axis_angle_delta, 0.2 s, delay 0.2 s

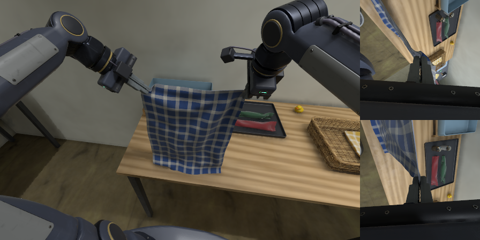R 463 -129 446, 42 -1 -91, 91 0 42, 2. L 453 180 439, 29 -58 -76, 79 -31 53, 2. Base. Head 8 45. Camera 52 12 725, 70 10 -71, 14 -99 0

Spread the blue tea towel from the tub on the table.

right position: 3.5 -0.1 -2.2; rotation: -0.17 -0.98 0.09 0.2; gripper: 0.0
left position: 3.6 0.0 -2.1; rotation: -0.04 -0.63 0.77 0.2; gripper: 0.0
